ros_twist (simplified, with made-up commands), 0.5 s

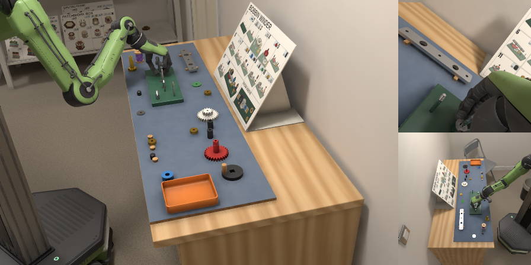R 474 -319 45, 2 -2 -100, 80 -60 2, 12, tips 16 33 124, 24 60 125, 7 58 125, -10 43 55. Base. Camera -603 -1436 780, 63 55 -55, 63 -78 -6

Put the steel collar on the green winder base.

twist: {linear: {x: 0.000, y: 0.000, z: -0.006}, angular: {x: 0.00, y: 0.00, z: 0.01}}
gripper: {position: 0.000}
thumb: {thumb_x: -0.002, thumb_y: -0.012, thumb_z: 0.002}
index: {index_x: 0.002, index_y: 0.010, index_z: 0.002}
middle: {middle_x: 0.001, middle_y: 0.006, middle_z: 0.002}
ring: {ring_x: 0.000, ring_y: 0.000, ring_z: 0.000}
cmd_vel: {linear: {x: 0.000, y: 0.000}, angular: {z: 0.000}}
